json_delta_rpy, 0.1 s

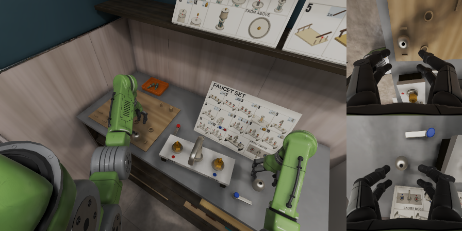R 489 -242 913, 0 1 -100, 9 100 1, 59, tips 19 -37 147, 18 38 147, -18 38 147, -18 -38 147. L 534 377 935, -1 -1 -100, 96 -29 -1, 60, tips 19 38 147, 18 -38 147, -18 -38 147, -18 38 146. Base. Head 20 49. Camera 108 27 1604, 62 22 -75, 34 -94 0

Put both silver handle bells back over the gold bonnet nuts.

{"right": {"position": {"x": -0.6, "y": -1.5, "z": -13.9}, "rotation": {"roll": 0.0, "pitch": 0.1, "yaw": -0.2}}, "left": {"position": {"x": 0.6, "y": 4.3, "z": -17.8}, "rotation": {"roll": 0.0, "pitch": 0.1, "yaw": 3.5}}}
